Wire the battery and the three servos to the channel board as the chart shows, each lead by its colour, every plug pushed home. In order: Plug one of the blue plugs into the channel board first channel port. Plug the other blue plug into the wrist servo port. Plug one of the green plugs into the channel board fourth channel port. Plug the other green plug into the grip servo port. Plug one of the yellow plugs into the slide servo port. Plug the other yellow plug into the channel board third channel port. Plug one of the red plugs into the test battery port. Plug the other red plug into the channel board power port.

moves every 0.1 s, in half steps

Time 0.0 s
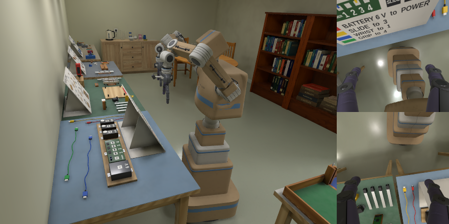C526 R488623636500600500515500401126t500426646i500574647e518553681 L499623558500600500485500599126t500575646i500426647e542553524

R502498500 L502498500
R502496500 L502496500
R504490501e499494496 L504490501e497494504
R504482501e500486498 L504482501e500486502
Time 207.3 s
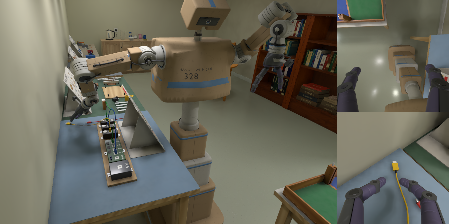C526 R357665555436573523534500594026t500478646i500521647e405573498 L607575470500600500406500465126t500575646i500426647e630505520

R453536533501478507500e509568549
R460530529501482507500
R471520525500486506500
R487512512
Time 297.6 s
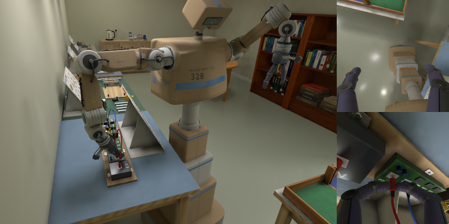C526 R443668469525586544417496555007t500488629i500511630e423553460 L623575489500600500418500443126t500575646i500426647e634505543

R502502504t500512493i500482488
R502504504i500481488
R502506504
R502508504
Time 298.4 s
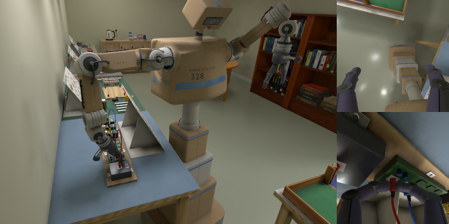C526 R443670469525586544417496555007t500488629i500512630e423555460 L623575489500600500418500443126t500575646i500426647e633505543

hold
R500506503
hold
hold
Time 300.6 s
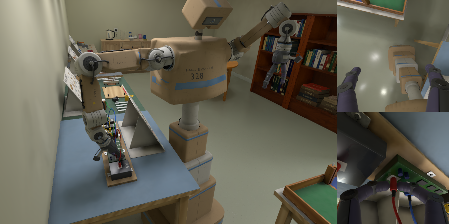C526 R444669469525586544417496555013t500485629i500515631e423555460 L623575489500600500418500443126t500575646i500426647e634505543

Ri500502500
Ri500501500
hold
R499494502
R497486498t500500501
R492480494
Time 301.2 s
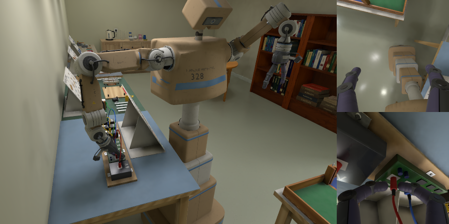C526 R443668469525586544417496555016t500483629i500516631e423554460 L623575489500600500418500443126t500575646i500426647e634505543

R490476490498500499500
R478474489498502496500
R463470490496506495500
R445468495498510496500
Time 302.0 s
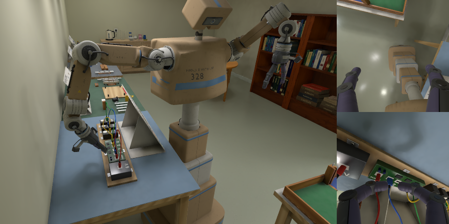C526 R425656465532586539423500564016t500483630i500516631e422544463 L623575489500600500418500443126t500575646i500426647e634505543

R472478505
hold
hold
hold
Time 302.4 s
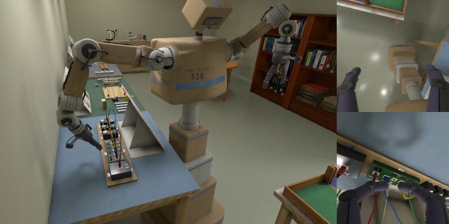C526 R421653465533586539425499566016t500483630i500516631e422542464 L623575489500600500418500443126t500575646i500426647e634505543

hold
hold
R502496504
hold
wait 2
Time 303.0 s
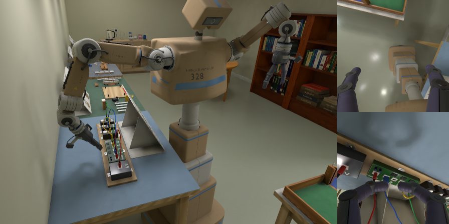C526 R421653465533586539425499566016t500483630i500516631e422542464 L623575489500600500418500443126t500575646i500426647e634505543

R487478525500512500500t500488500i500512500
R473460545500526500500t500481505i500524510e486466539
R465448556498532499500t500474514i500530515
R464448558498534499500t500467515i500536514
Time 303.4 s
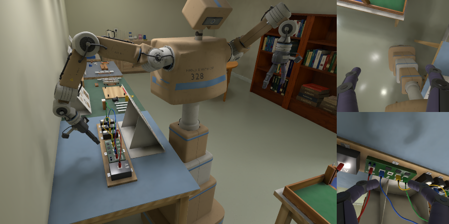C526 R416646473539586532437500578064t500461640i500541643e420537470 L623575489500600500418500443126t500575646i500426647e634505543

R465448556500532500500t500463510i500536507
R472452549500530500500t500474504
R476458540500526500500t500482500i500515500
R482468532500520500500
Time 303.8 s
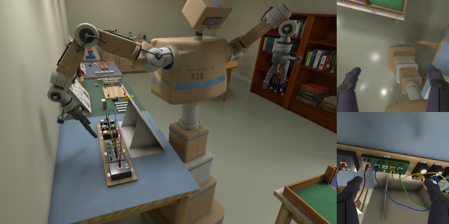C526 R410637482544586523454500589126t500427647i500573647e418530481 L623575489500600500418500443126t500575646i500426647e634505543

R489482519t500496499i500502500
hold
hold
R500496503
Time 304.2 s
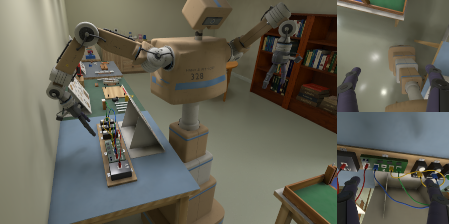C526 R409636483545586523456499590126t500425646i500574647e418529483 L623575489500600500418500443126t500575646i500426647e633505543

hold
hold
hold
hold
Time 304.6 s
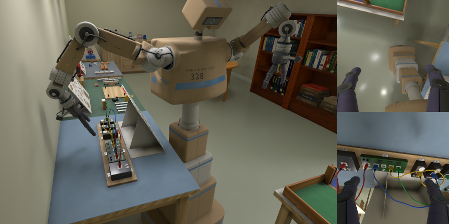C526 R409636483545586523456499590126t500425646i500574647e418528483 L623575489500600500418500443126t500575646i500426647e634505543

hold
hold
hold
hold
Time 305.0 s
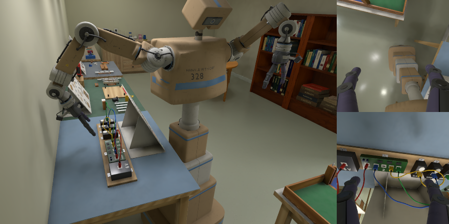C526 R409636483545586523456499590126t500425646i500574647e418528483 L623575489500600500418500443126t500575646i500426647e634505543

done
